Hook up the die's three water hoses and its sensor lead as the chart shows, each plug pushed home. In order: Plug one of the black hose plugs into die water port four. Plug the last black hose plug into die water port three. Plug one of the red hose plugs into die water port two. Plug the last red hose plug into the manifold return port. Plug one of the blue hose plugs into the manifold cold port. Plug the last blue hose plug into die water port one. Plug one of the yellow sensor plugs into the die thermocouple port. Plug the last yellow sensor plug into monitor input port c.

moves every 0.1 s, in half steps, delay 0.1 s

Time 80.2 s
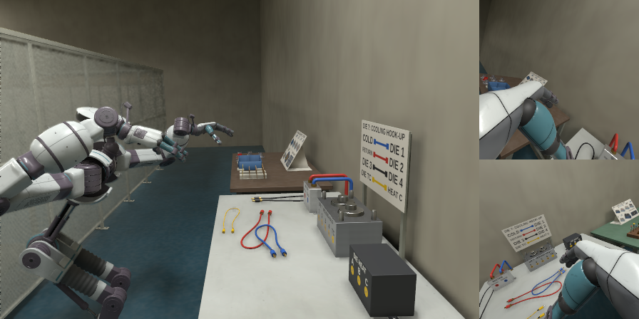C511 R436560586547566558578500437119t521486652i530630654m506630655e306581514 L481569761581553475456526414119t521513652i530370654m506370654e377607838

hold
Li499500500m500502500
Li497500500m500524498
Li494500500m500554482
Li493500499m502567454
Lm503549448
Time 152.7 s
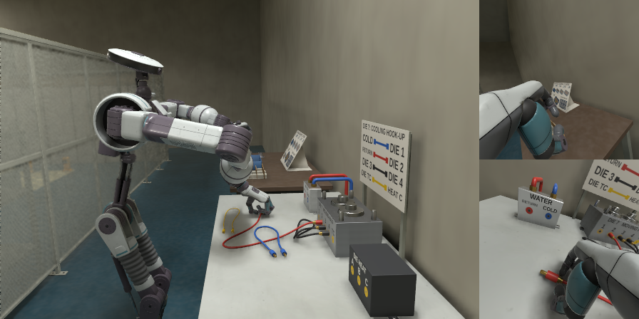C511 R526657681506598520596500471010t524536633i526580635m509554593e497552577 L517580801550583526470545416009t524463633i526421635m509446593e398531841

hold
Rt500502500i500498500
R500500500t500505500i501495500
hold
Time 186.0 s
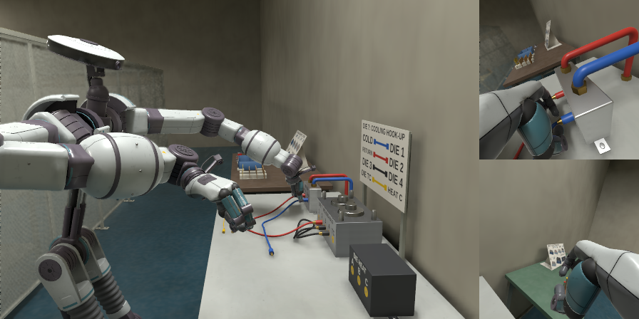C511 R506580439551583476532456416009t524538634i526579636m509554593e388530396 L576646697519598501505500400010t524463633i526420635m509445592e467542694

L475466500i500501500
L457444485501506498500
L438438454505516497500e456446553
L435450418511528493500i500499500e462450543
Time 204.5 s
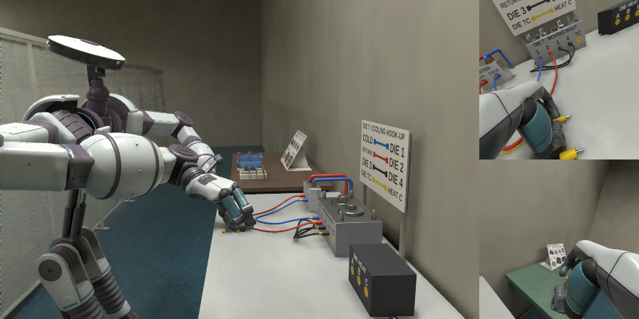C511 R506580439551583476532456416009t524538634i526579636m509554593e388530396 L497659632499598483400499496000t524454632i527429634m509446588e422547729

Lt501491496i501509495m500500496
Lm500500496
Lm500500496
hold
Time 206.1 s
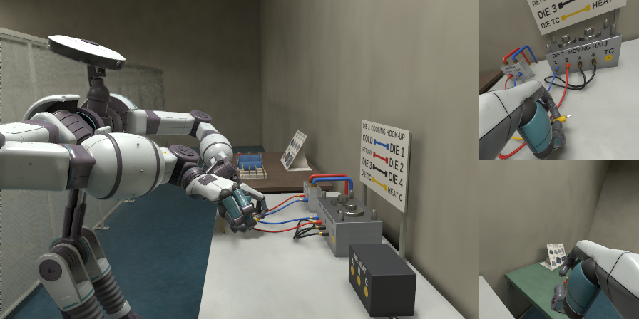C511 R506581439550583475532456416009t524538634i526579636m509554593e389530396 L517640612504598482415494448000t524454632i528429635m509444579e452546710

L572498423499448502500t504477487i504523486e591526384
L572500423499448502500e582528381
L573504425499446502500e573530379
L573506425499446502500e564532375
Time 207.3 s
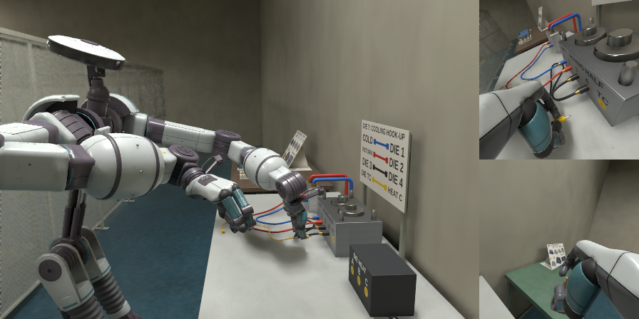C511 R506581439550583475532456416009t524538634i526579636m509554593e388530396 L559644572516598487502486401000t524454632i527429635m509444579e487563641

L511512501499492498500
L506504500t505478488i505521486
L502502499t504482490i504518489m500499498
Lt503485493i503515491m500499497
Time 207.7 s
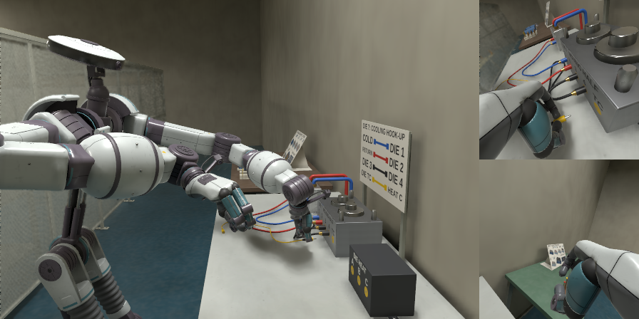C511 R506580439551583475532456416009t524538634i526579636m509554593e388530396 L563646572519598488511486402000t524454632i527429635m509444579e487565637

Lt503489495i502511494
L504500501t503490495m500501500
L520502499500506500500m500501502
L538502496500508500500
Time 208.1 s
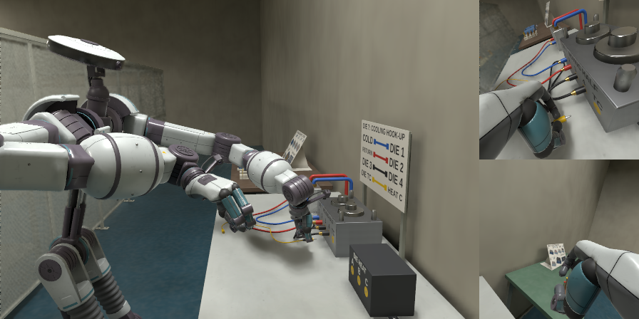C511 R506580439551583476532456416009t524538634i526579636m509554593e388530396 L563646572519597488511486402000t524454633i527429635m509443576e487565637

L547502496500506500500
L545500496500504500500t503487493i503513492
L529500499t503484492i503515491
Lt503482490i504517489
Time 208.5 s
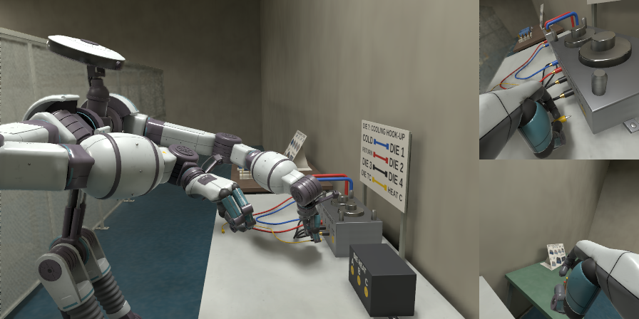C511 R506580439551583475532456416009t524538634i526579636m509554593e388530396 L572647571518598487506486401000t525454633i527429635m509444578e487564631

hold
Lt502486493i503514492m500499499
Lt502490495i502511494
hold
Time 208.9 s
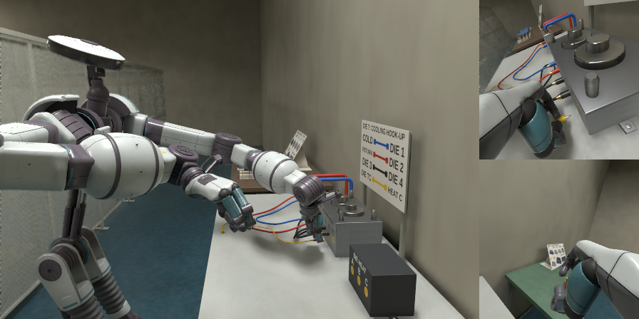C511 R506580439551583475532456416009t524538634i526579636m509554593e388530396 L573647571518598487506486401000t525454633i527429635m509444578e487564630

L506500498t502489495m500501501
L512498499e503490489
L516496500
L519496501
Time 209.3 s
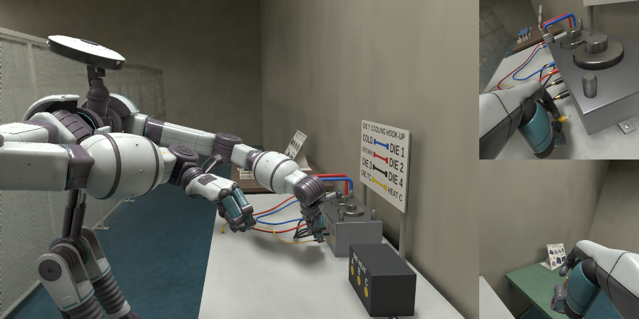C511 R506580439551583475532456416009t524538634i526579636m509554593e388530396 L574647571518598487506486401000t525454633i527429635m509444578e488564629

L515500500
L513500501
L510500499
L510498499
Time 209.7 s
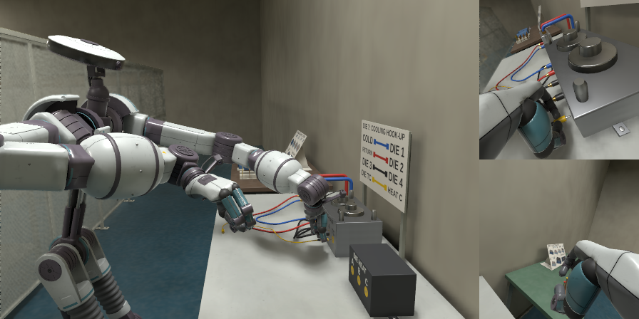C511 R506580439551583475532456416009t524538634i526579636m509554593e388530396 L577647571518598487506486401000t525454633i527429635m509444578e488563626

hold
hold
hold
L504500499
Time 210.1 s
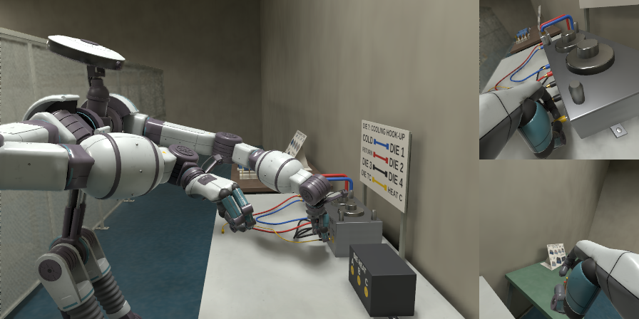C511 R506580439551583476532456416009t524538634i526579636m509554593e388530396 L578646571518598487506486401000t525454633i527429635m509444578e488563625

L508500500
L512500499
L513500501t503487494i503513492
L513500501t503484492i503516490
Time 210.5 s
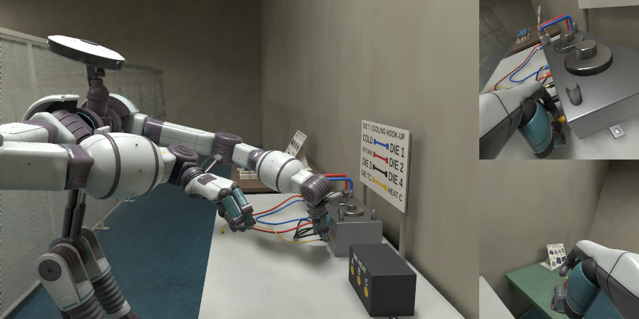C511 R506580439551583475532456416009t524538634i526579636m509554593e388530396 L580646571518598487506486401000t524454633i527429635m509444578e488563624

L513502501t503482491i504518489
L515500500501498498500t504480489i502520487
L516498498t505478487i500523484
L516502500500498500500t507477486
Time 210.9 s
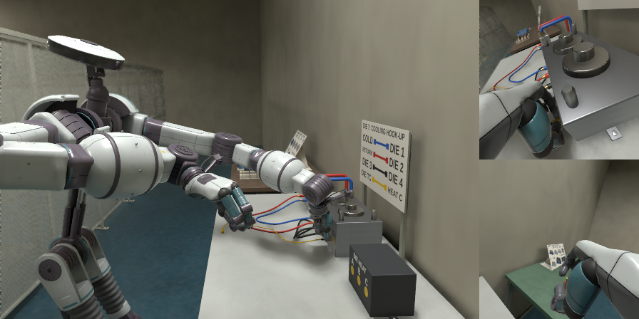C511 R506580439551582475532456416009t524538634i526579636m509554593e388530396 L581646571519597488507486401000t522453633i527429636m509444578e488563622

L519502501500498500500
L517502502500498500500
hold
Lt507477486
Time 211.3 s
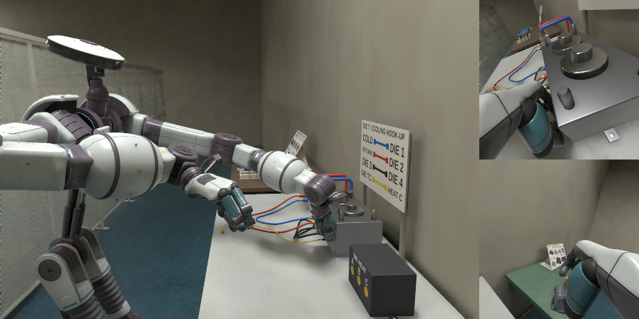C511 R506580439551583475532456416009t524538634i526579636m509554593e388530396 L583646571519597488508486401000t521453632i527428636m509444578e488563620

hold
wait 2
L504500501
L501500502
L498500501
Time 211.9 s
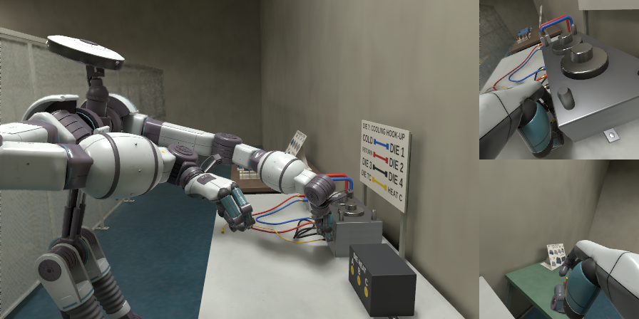C511 R506580439551583476532456416009t524538634i526579636m509554593e388530396 L583646571520597488508486401000t521453632i527428636m509444578e488563620

L496502501
hold
hold
hold
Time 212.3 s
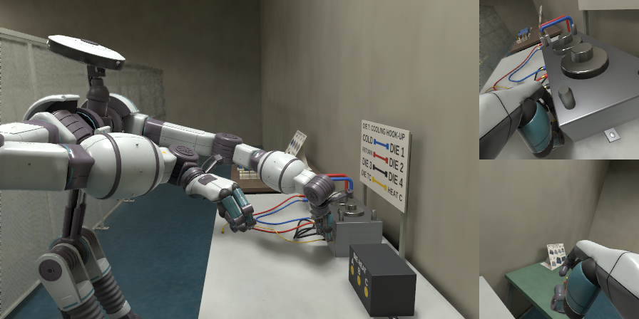C511 R506580439551583476532456416009t524538634i526579636m509554593e388530396 L582646571519597488508486401000t522453632i528429636m509444578e488563621

L498500501
Lt504482490i503518489
L500500500t501494497i501507497
Lt500501500i500500501
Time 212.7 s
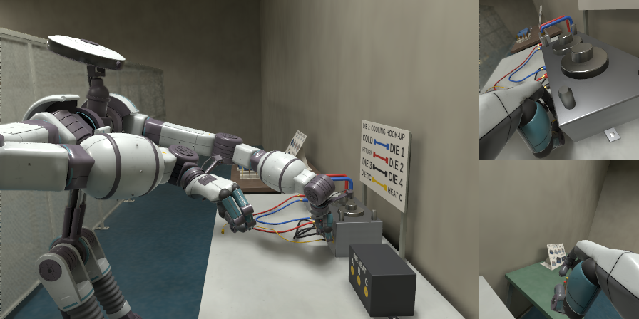C511 R506580439551583476532456416009t524538634i526579636m509554593e388530396 L582646571519597488508486401000t522453633i528428636m509444578e488563621

Li500499500
hold
Lt500501499i500499499
Lt500503500i499497500
Lt501508500i499493499m500501504
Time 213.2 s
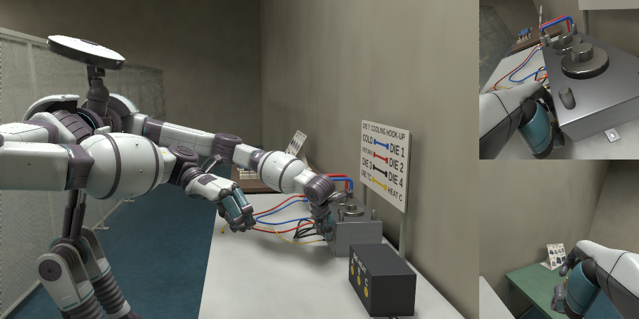C511 R506580439551583476532456416009t524538634i526579636m509554593e388530396 L582646571519597488508486401000t522455632i528427636m509444578e488563621

Li499493499m500502508
Lt501504500i499497499m500501511
Lt501501501m500501509
L499498502m499499506
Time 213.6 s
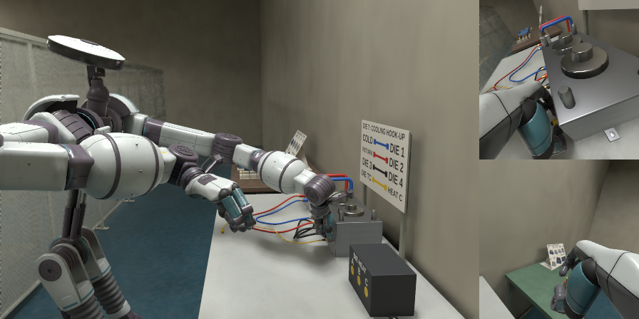C511 R506580439551583476532456416009t524538634i526579636m509554593e388530396 L582646571519597488508486401008t523462633i526421635m509446587e488563620

L484478500m499499504
L466454503500502500500i500500501e505474550
L440442514503510497500e503464588
L419442530509518495500
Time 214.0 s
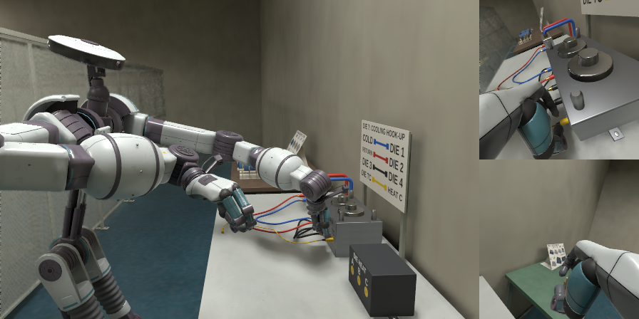C511 R506580439551583476532456416009t524538634i526579636m509554593e388530396 L578640571520597488507487401008t524462633i526421635m508445592e489561626

L403462547512530493500
L400476558516540490500e479472632
L394492568517546487500e470470634
L391496571519550485500e463468632
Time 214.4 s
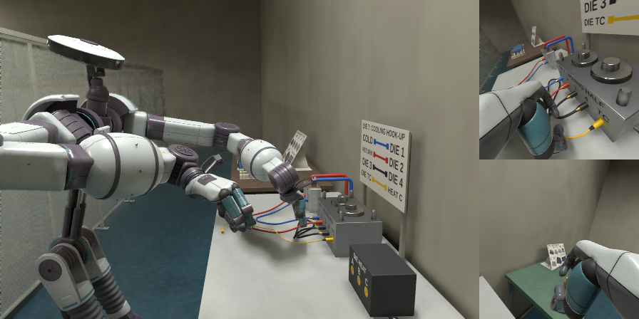C511 R506580439551583476532456416009t524538634i526579636m509554593e388530396 L559633581525597493484497401008t524462633i526421636m508445593e486555650

L387498574516552483500e453468633
L386502576514554482500e443470633
L388502578508556485500e429468635
L386508578506556492500e416472636
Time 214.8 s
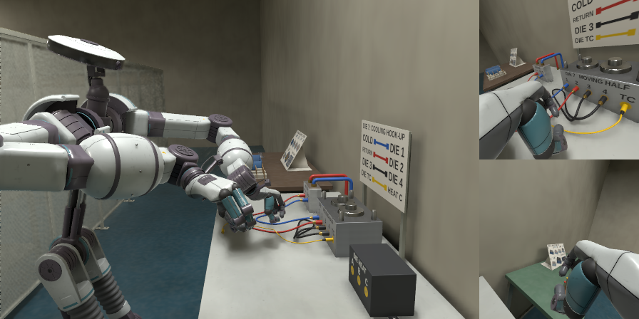C511 R506580439551583476532456416009t524538634i526579636m509554593e388530396 L537632596535593492450512415008t524462633i526421636m508445593e477548677

L388510578504554501500e404470636
L388516576503552510500e391470633
L392514575502552514500e377466628
L391518573503552520500e367466621
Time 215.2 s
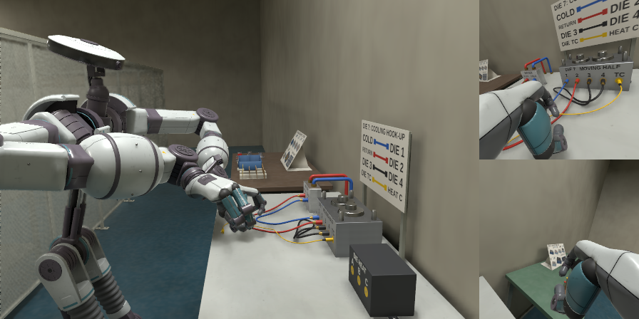C511 R506580439551583476532456416009t524538634i526579636m509554593e388530396 L514635611529594483421513440008t524462633i526421636m508445593e458543703

L391520573506554521500e359468608
L393522572508554521500e353470599
L402530566507552517500e352492583
L417544555506550513500e360518566
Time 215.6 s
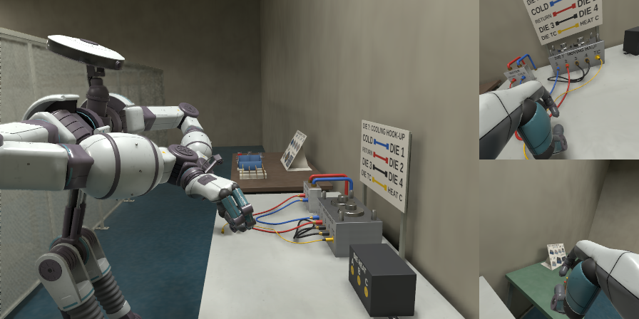C511 R506580439551583476532456416009t524538634i526579636m509554593e388530396 L491639625510598481404504473008t524462633i526421636m508445593e431536725

L444554540505544509500e394532543
L473560522503534505500e443536519
L496548507500520500500e479526506
Le494514502
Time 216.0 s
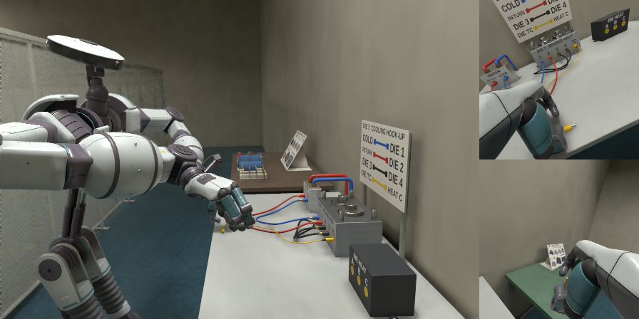C511 R506580439551583476532456416009t524538634i526579636m509554593e388530396 L481650632500599483400500500008t524462633i526421636m508445593e411541734

L502506501498502501500
L498500501
hold
hold
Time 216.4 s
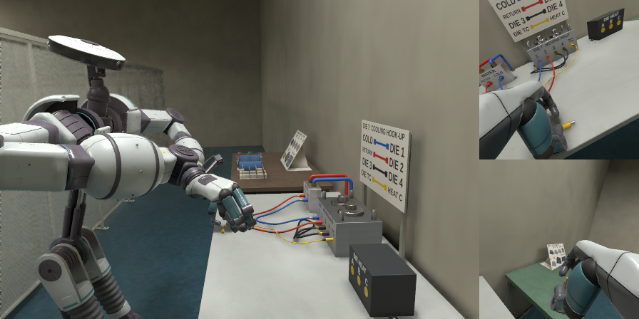C511 R506580439551583476532456416009t524538634i526579636m509554593e388530396 L481652632499598483400499502008t524462633i526421636m508445593e410543734

L496510499501496498500
L493520498501490498500
L493530498
L498532499
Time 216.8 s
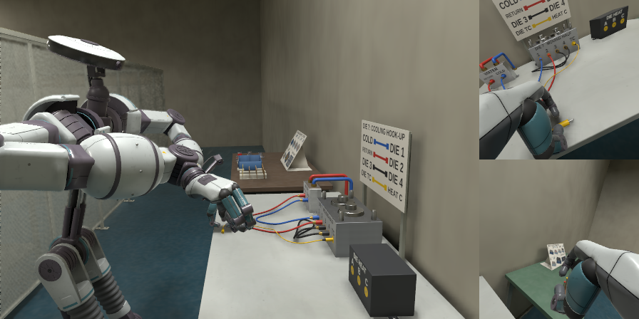C511 R506580439551583476532456416009t524538634i526579636m509554593e388530396 L480654632501599483400500498008t524462633i526421636m508445593e411544734

L498528501
L500520500
L501510502
L500504500
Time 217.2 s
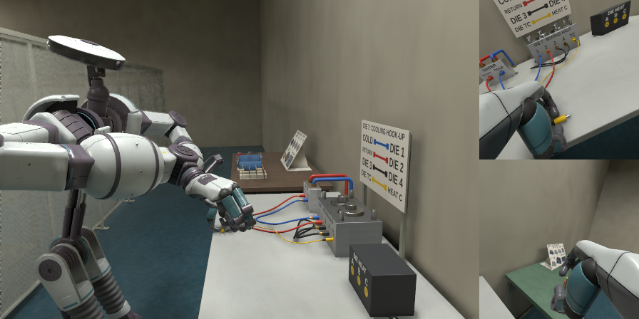C511 R506580439551583476532456416009t524538634i526579636m509554593e388530396 L480659632501599483400501498008t524462633i526421636m508445593e413547733

Lt500501500
Li500500499
hold
L500500500
Lt501500501i500501500
L500498500t500496501i500504501
hold
Lt500496500i501505500
